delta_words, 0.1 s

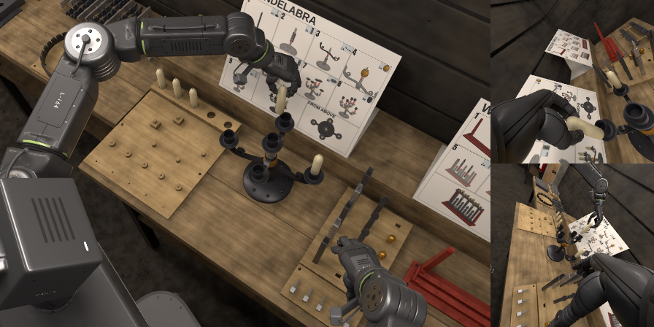R 190 866 220, 0 100 0, -18 0 98, 81, tips 13 -10 103, 18 89 104, 3 89 105, -11 90 102, -24 88 86. L 94 891 656, 3 100 6, -100 3 9, 15, tips 13 -25 104, 20 -54 105, 5 -52 105, -9 -36 47, -18 -35 43. Base. Camera 1190, 1 89 46, 100 -1 0

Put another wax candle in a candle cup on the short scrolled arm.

R right 0 tipaway 0 L right 19 down 1 near 13 tipaway 0 close 15t502484495i499510497m500506497r500500500l501501501
